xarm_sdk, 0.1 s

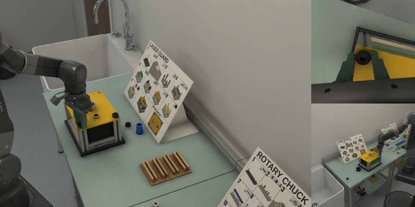R 411 18 1028, 0 0 -100, 1 100 0, 28. Base. Camera -224 -1004 1923, 59 58 -57, 69 -72 -1
arm.set_servo_cartesian([410.6, 18.3, 1027.9, 179.9, -0.1, 179.4])
arm.set_gripper_position(220)
base.move(0.0, 0.0, 0.0)

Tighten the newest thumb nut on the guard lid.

arm.set_servo_cartesian([410.4, 18.3, 1027.9, 179.9, -0.1, 179.3])
arm.set_gripper_position(0)
